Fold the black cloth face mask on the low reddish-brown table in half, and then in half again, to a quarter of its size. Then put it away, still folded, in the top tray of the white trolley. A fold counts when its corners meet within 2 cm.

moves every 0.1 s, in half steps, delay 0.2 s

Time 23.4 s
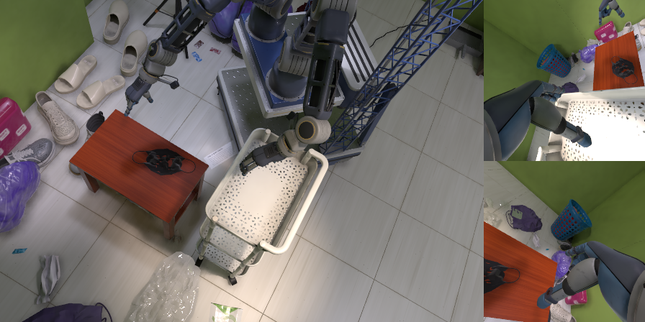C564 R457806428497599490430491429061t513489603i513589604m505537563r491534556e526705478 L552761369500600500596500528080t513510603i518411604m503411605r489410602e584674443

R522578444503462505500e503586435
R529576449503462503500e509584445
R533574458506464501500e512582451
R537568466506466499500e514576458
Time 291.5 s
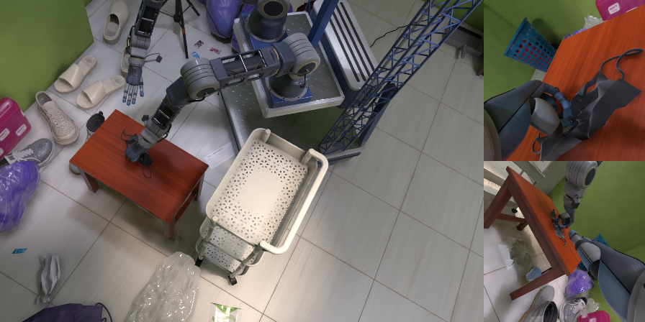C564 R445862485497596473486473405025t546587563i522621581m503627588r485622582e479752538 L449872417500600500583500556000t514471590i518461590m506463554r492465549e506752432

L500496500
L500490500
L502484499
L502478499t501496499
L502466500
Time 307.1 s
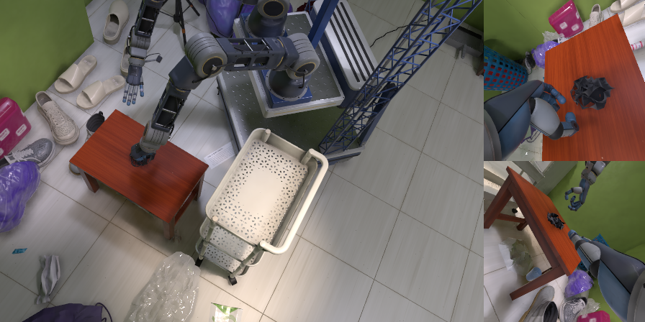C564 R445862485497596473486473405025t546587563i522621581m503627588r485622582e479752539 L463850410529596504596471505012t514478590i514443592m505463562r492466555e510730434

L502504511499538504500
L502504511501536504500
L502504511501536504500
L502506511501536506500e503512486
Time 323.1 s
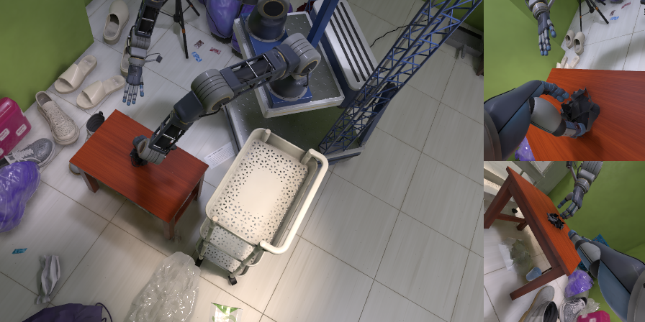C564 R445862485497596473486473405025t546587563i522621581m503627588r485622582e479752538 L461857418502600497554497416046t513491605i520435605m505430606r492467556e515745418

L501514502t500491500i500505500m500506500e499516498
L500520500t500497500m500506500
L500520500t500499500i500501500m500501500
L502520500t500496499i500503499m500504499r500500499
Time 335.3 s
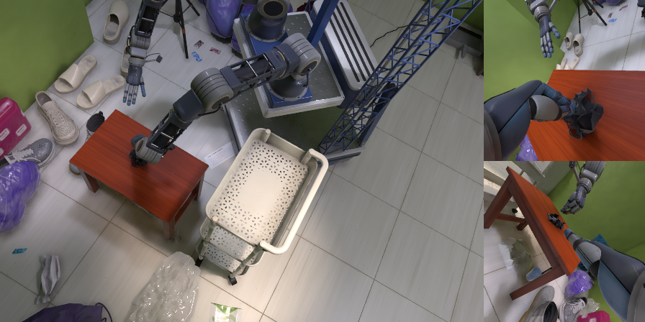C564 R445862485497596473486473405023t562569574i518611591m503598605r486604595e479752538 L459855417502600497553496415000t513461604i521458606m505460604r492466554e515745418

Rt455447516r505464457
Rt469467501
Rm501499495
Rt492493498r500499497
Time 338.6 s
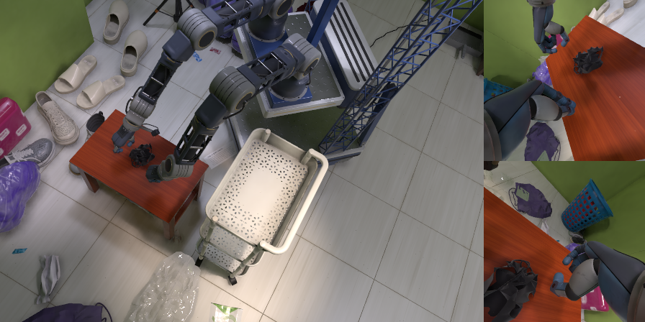C564 R443852416500600500425500434011t514523590i515556591m505536562r491534556e502748475 L477847385516599495595483473000t513461604i521458606m505460604r492466554e528730409

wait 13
R505502497500492500500
R511506490500480500500
R515510487500472500500
R518510484500466500500
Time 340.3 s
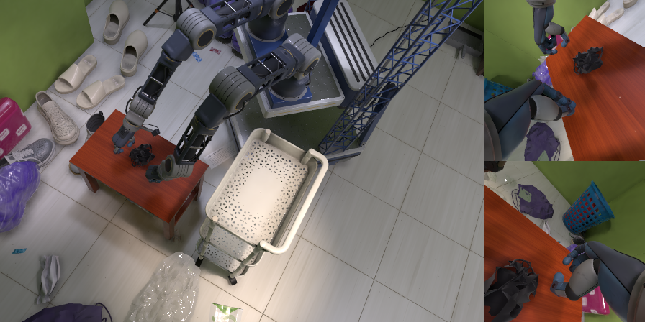C564 R444853415500600500430500428011t514523590i515556591m505536562r491534556e500749478 L477847385516599495595483473000t513461604i521458606m505460604r492466554e528730409

R519510482500464500500
R517510481500464502500
R519510480500464502500
R519510482498462500500
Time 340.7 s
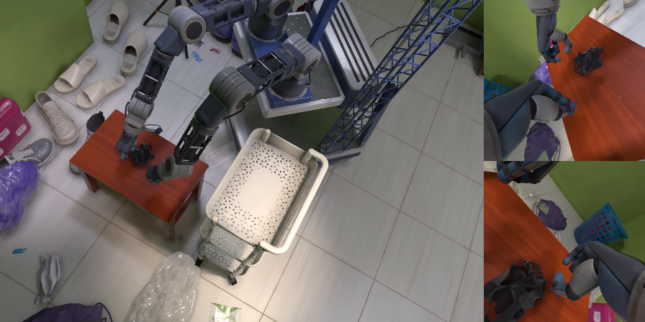C564 R447855411500600501451500413011t514523590i515556591m505536562r491534556e492757488 L477847385516599495595483473000t513461604i521458606m505460604r492466554e528730409

R517510481498462500500
R517510481500464500500
R519510482500464500500
R518514484500464500500
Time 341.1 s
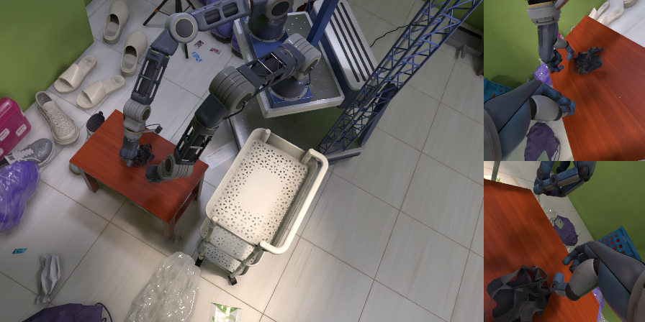C564 R451858406500600501478500403011t514523590i515556591m505536562r491534556e489772494 L477847385516599495595483473000t513461604i521458606m505460604r492466554e528730409

R516520485500472500500
R513528489498484500500
R510532494500492500500
R505532497
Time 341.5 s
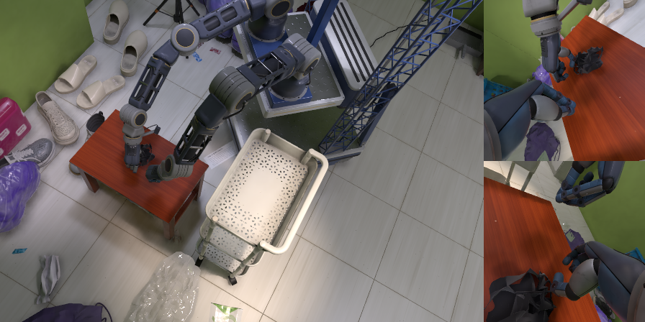C564 R454863403500600500498500400011t514523590i515556591m505536562r491534556e494783491 L477847385516599495595483473000t513461604i521458606m505460604r492466554e528730409

R503528497
R502524499
R502518500
R502512500
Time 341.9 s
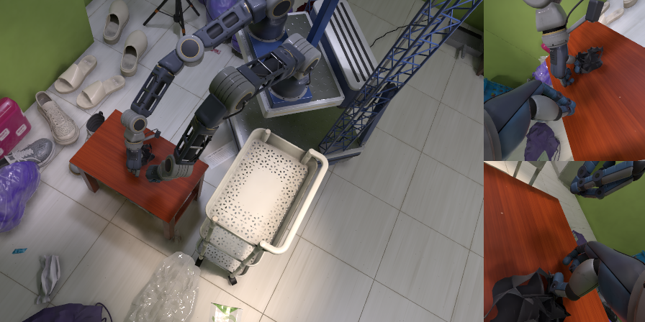C564 R455870403500600501499501400011t514523590i515556591m505536562r491534556e499790486 L477847385516599495595483473000t513461604i521458606m505460604r492466554e528730409

R500506502
hold
hold
hold
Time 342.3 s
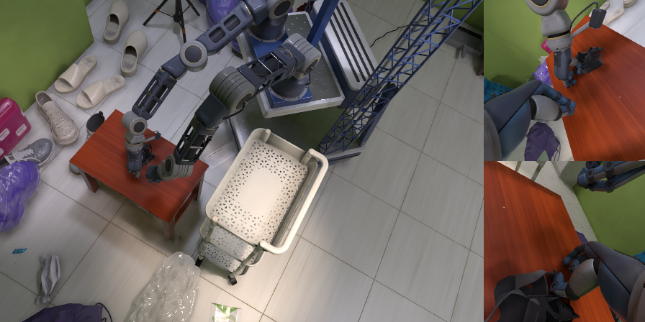C564 R455872403500600501499501400011t514523590i515556591m505536562r491534556e502792484 L477847385516599495595483473000t513461604i521458606m505460604r492466554e528730409

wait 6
R502498500
hold
Rt500505500i500495500
hold
Ri500495500
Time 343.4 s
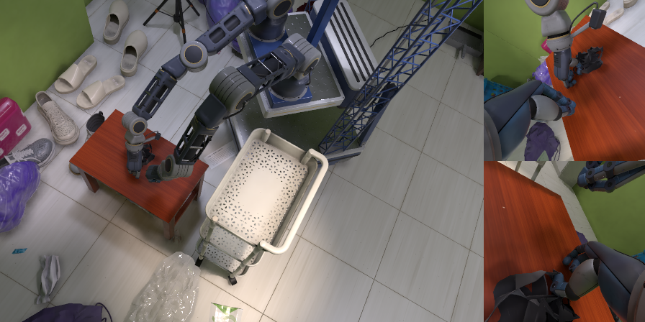C564 R455872403500600501499501400011t514523590i515556591m505536562r491534556e502792484 L477847385516599495595483473000t513461604i521458606m505460604r492466554e528730409

Ri501495500
Ri500495500
Rt500501500i500495500
Rt500497500i500495500
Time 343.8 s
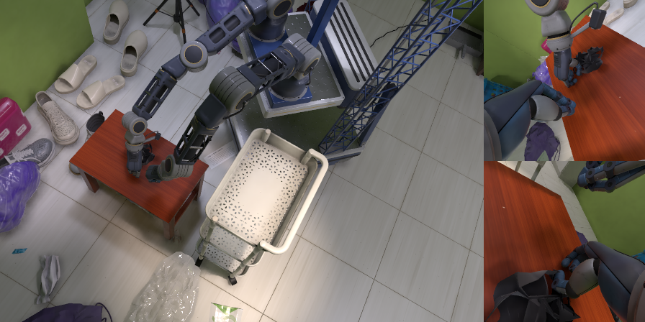C564 R455872403500600501499501400003t514528590i515549592m505536562r491534556e502792484 L477847385516599495595483473000t513461604i521458606m505460604r492466554e528730409

Ri501495499
Ri501495499
Ri501495499
R502502500i500498499
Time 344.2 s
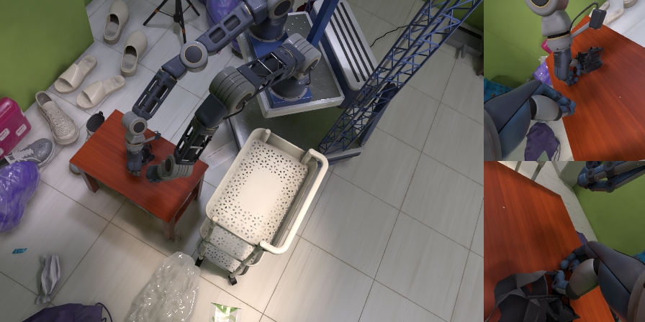C564 R455872403500600501499501400002t514526590i516544592m505536562r491534556e502792484 L477847385516599495595483473000t513461604i521458606m505460604r492466554e528730409

R502504500t501504499i500498499m500500499r500500499
R501504502t500504500i500498499m500501500r501500500
R501502502t500505501r501500500
R502502500t500505501i500499500m500500501r500500501
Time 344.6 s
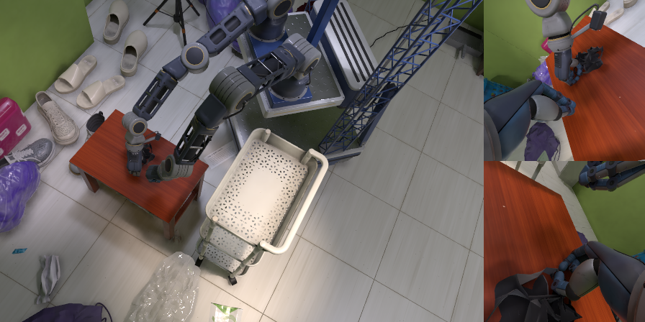C564 R455873403500600501499501400000t514527590i516540590m505536562r492534555e503793482 L477847385516599495595483473000t513461604i521458606m505460604r492466554e528730409

Rt500502501r499500500
Rt500502499i500497498m500500499
Rt501504498i501495497m500500497r500500497
R503502503
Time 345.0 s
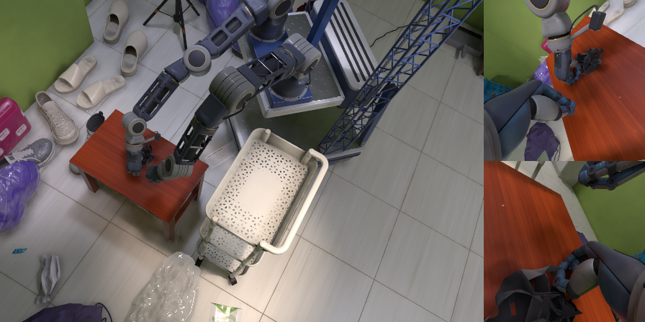C564 R455873402500600501499501400000t514530590i516540591m505537563r492534556e505794481 L477847385516599495595483473000t513461604i521458606m505460604r492466554e528730409

R503500503m500500497
Rm500500497r500500498
Rr500500498
Rm500500497r500500498
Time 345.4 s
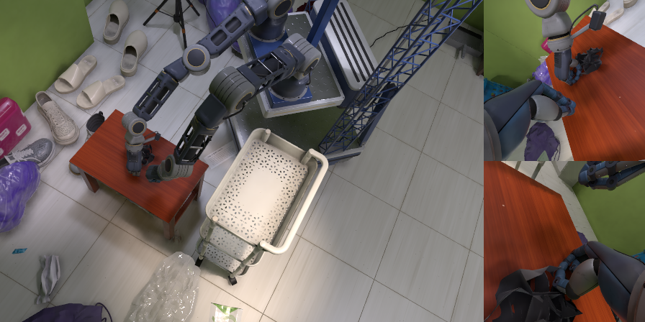C564 R455873402500600501499501400000t515529590i517539590m505537559r492534553e504793482 L477847385516599495595483473000t513461604i521458606m505460604r492466554e528730409

R504502501r500500498
Rm500500498r500500498
R503502503m500501498r500501498
hold
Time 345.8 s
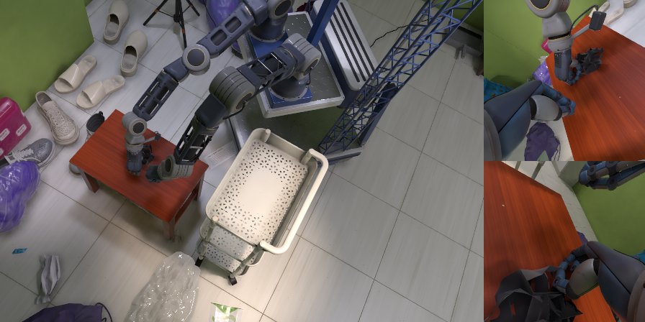C564 R455873402500600501499501400000t515529590i517539590m505537555r492534550e504794481 L477847385516599495595483473000t513461604i521458606m505460604r492466554e528730409

hold
Rr500501499
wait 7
R501494502
R503488505498502501500
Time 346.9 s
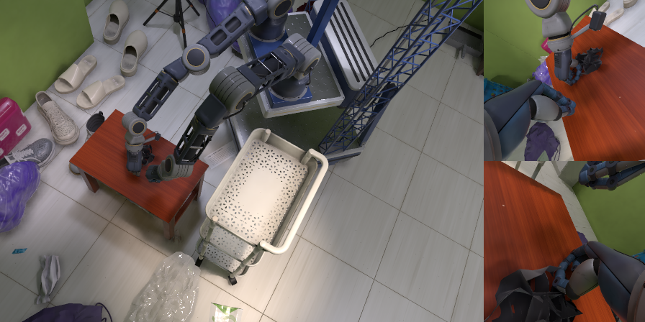C564 R455873402500600501499501400000t515529590i517539590m505538554r492536548e504794482 L477847385516599495595483473000t513461604i521458606m505460604r492466554e528730409

R503482505498504501500
R502476507498506500500
R502468507500516500500
R498464508500528500500
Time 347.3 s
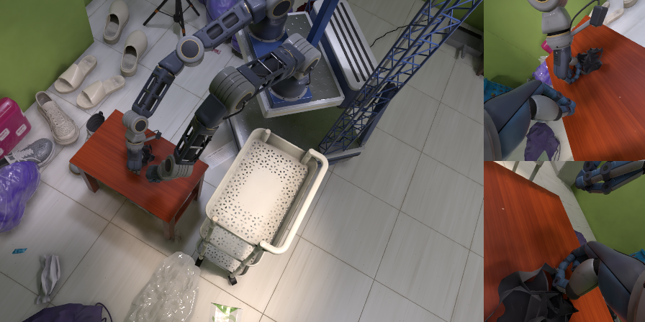C564 R455870403500600500496500400000t515529590i517539591m505538554r492536548e496788489 L477847385516599495595483473000t513461604i521458606m505460604r492466554e528730409

R498464510498532500500
R498464510498532500500
R498470508500526498500
R499478506500520498500
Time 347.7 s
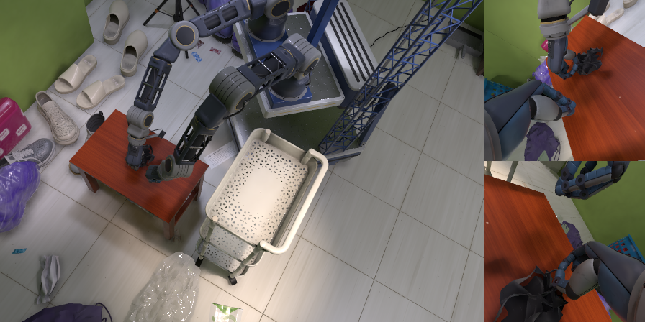C564 R454862405499600499474499403000t515529590i517539591m505538554r492536548e490772492 L477847385516599495595483473000t513461604i521458606m505460604r492466554e528730409

hold
R502494500
hold
R500496500
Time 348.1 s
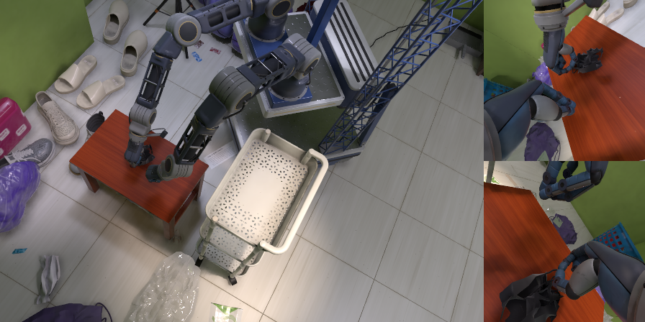C564 R454860406500600499466499406000t515529590i517539591m505538554r492536548e491765490 L477847385516599495595483473000t513461604i521458606m505460604r492466554e528730409

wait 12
R502496500
R501486502
R502474507
R502462511500502500500
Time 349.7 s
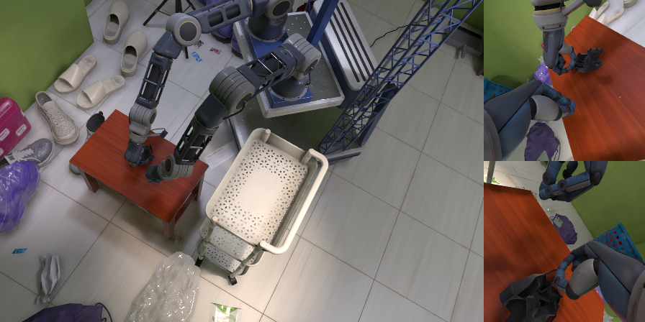C564 R454859406500600499466499406000t515529590i517539591m505538554r492536548e491764490 L477847385516599495595483473000t513461604i521458606m505460604r492466554e528730409

R503456511
R503452511
R503454511502500500500
R504454509
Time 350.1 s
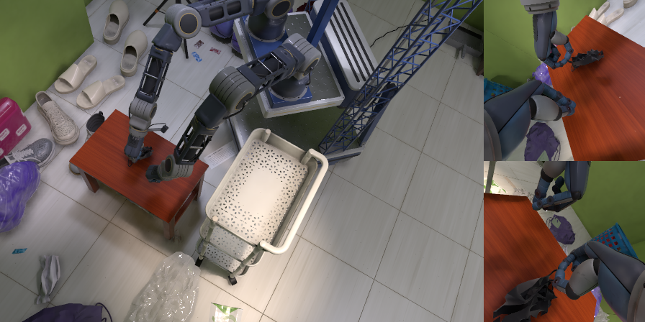C564 R455850408500600499465499406000t515529590i517539591m505538554r492536548e490754491 L477847385516599495595483473000t513461604i521458606m505460604r492466554e528730409

R505452505
R505450505
R508446502
R508446500
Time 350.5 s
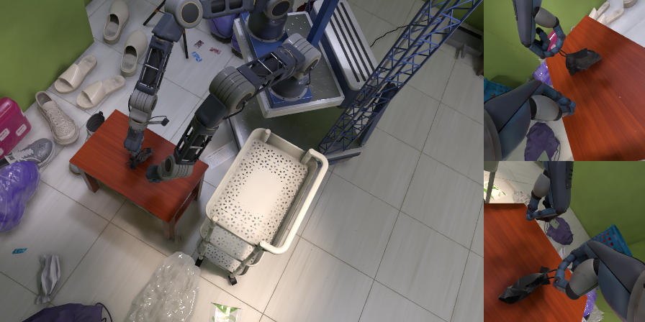C564 R455840409500600500465500406000t515529590i517539591m505538554r492536548e491744493 L477847385516599495595483473000t513461604i521458606m505460604r492466554e528730409

R509446498
R509446496e504468509
R509446496e503470511
R507446496e506470508
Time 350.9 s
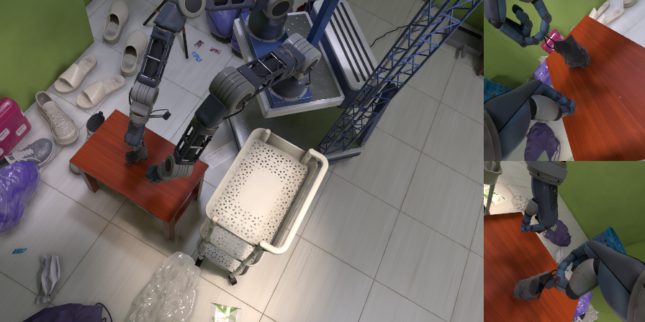C564 R457828409500600500465500406000t515529590i517539591m505538554r492536548e492735495 L477847385516599495595483473000t513461604i521458606m505460604r492466554e528730409

R508446494e509470506
R508452492e507476506
R506456491e505482503
R505458489e506486501
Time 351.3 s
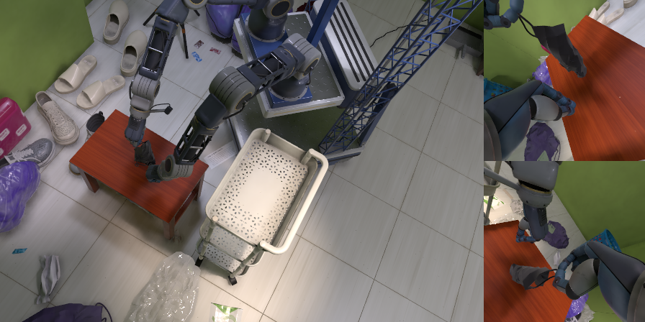C564 R459817407500600500465500406000t515529590i517539591m505538554r492536548e494728496 L477846385516599495595483473000t513461604i521458606m505460604r492466554e528730409

R505460489e506488501
R504466491e504490501
R503474495
R500486498
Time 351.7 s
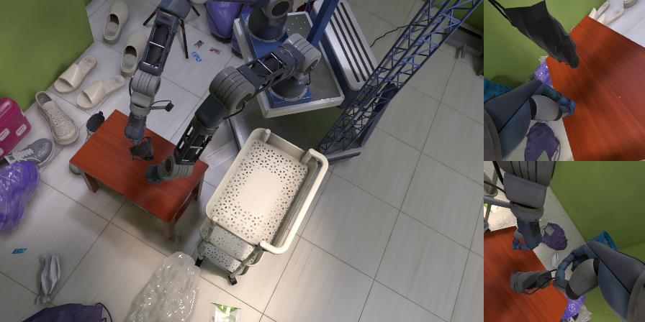C564 R459809405500600500465500406000t515529590i517539591m505538554r492536548e495725496 L477846385516599495595483473000t513461604i521458606m505460604r492466554e528730409

hold
hold
R502498500
hold
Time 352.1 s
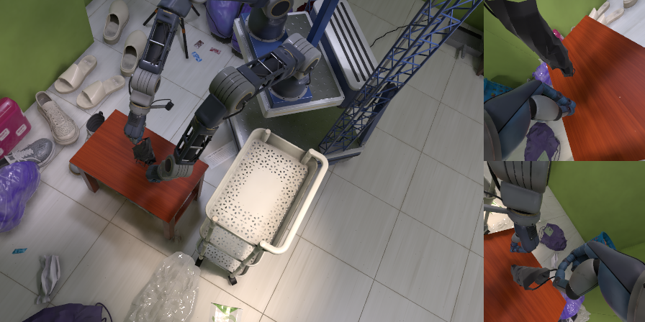C564 R459808405500600500465500406000t515529590i517539591m505538554r492536548e495725496 L477847385516599495595483473000t513461604i521458606m505460604r492466554e528730409

hold
hold
hold
hold
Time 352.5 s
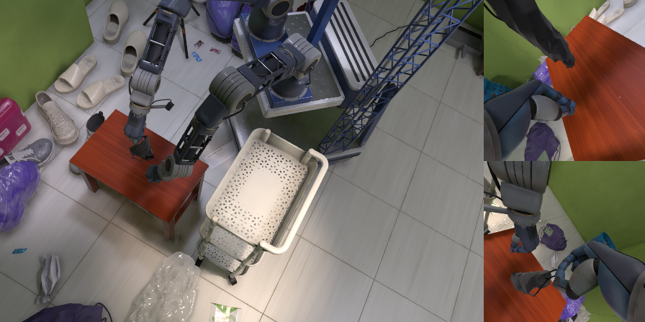C564 R459808404500600500465500406000t515529590i517539591m505538554r492536548e495725496 L477847385516599495595483473000t513461604i521458606m505460604r492466554e528730409

hold
hold
hold
hold
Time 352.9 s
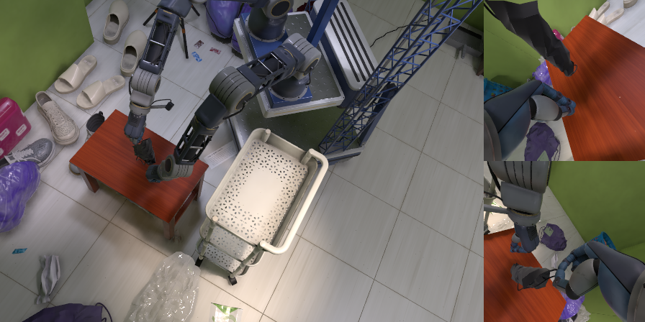C564 R459808404500600500465500406000t515529590i517539591m505538554r492536548e495725496 L477847385516599495595483473000t513461604i521458606m505460604r492466554e528730409

hold
hold
hold
hold
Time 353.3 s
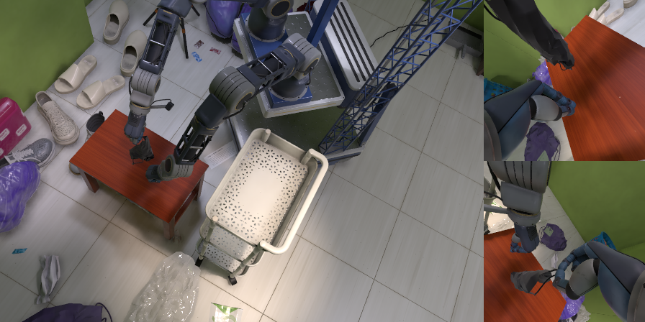C564 R459808404500600500465500406000t515529590i517539591m505538554r492536548e495725496 L477847385516599495595483473000t513461604i521458606m505460604r492466554e528730409

hold
hold
hold
hold
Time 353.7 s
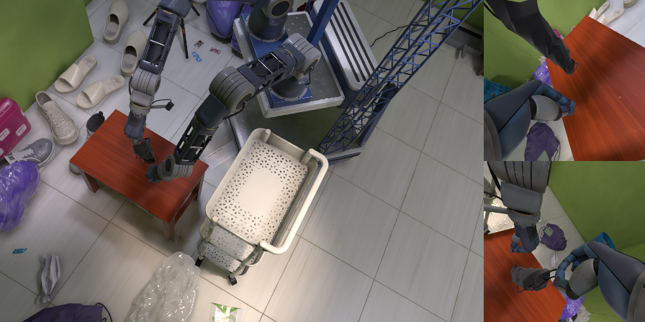C564 R459808404500600500465500406000t515529590i517539591m505538554r492536548e495725496 L477847385516599495595483473000t513461604i521458606m505460604r492466554e528730409

hold
hold
hold
hold
